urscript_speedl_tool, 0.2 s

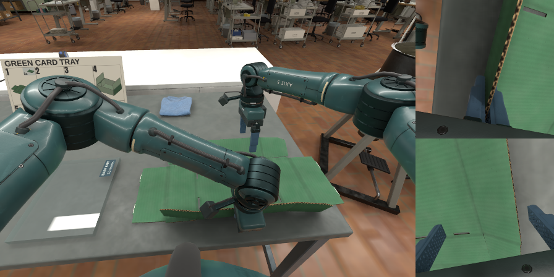R 134 413 470, 2 99 -17, -10 17 98, 110. L 78 452 230, -2 97 24, -9 -24 97, 2. Base. Head -6 41. Camera 489, 0 66 75, 100 0 0

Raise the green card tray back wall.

speedl(in_tool([0.001, 0.011, 0.060, 0.08, 0.02, 0.00]), a=5) # right
rq_move(0) # right
speedl(in_tool([-0.001, 0.002, 0.004, 0.00, 0.00, 0.00]), a=5) # left
rq_move(255) # left
set_base([0.000, 0.000, 0.00])
set_head([0.00, 0.00])
